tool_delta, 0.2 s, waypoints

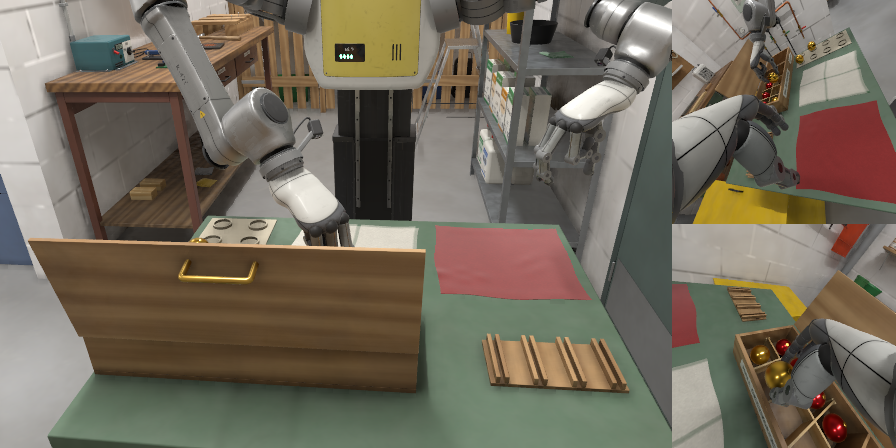R -16 417 673, 15 98 9, 55 0 -83, 29, tips 13 18 134, 16 78 135, 7 49 68, -12 47 60. L 370 338 805, 0 100 0, 93 1 36, 68, tips 12 -9 134, 26 -93 136, 7 -93 135, -11 -44 71. Base. Camera 539, -1 47 88, 100 3 0

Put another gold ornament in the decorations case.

R494518523499500501485t500512499i501488498m500499501r500500500 L500499500500500500501t500500500i500500500m500500500r500500500 B500500500
